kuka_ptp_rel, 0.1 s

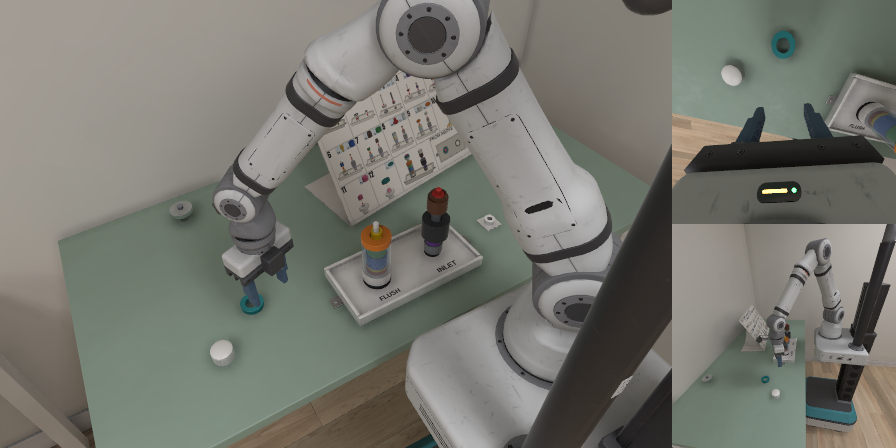R joints -49 27 115 0 38 26, 370 355 936, 0 0 -100, 39 -92 1, 56. Torso joints 520. Base. Camera -195 442 1627, 66 -27 -70, -43 -90 -7

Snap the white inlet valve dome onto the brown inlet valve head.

PTP_REL {A1 -1.51, A2 2.68, A3 -2.79, A4 0.00, A5 0.10, A6 1.50}
